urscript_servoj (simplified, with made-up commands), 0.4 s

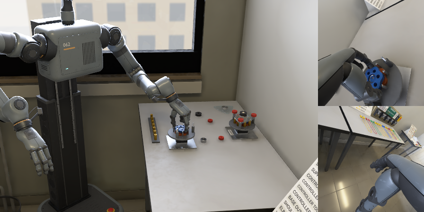R joints -10 116 -38 124 6 -15 102, 443 -406 158, 0 0 -100, 100 0 0, 96, tips 17 -13 122, 29 106 123, 6 107 125, -18 107 121. L joints -3 37 -20 115 6 -69 42, 518 294 89, 0 6 -100, -99 -17 -1, 36, tips 17 -10 124, 27 -81 125, 6 -44 69, -13 -41 61. Torso joints 740. Base. Camera 1541 -895 883, -64 65 -40, 71 71 1
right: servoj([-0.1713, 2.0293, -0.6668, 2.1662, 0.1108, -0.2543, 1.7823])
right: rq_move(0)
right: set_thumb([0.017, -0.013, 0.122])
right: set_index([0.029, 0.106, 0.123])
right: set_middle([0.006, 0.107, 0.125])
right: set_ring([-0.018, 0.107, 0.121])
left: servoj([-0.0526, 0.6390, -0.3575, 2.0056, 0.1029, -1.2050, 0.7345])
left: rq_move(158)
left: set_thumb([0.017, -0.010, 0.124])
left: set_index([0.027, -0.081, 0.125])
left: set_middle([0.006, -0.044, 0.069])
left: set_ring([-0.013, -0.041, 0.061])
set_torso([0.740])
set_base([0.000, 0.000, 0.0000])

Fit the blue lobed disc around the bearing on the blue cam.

right: servoj([-0.1720, 2.0291, -0.6658, 2.1663, 0.1124, -0.2545, 1.7808])
right: set_index([0.029, 0.106, 0.124])
left: servoj([-0.0551, 0.6336, -0.3631, 1.9902, 0.0938, -1.1883, 0.7373])
left: rq_move(161)
set_base([0.000, 0.000, 0.0002])
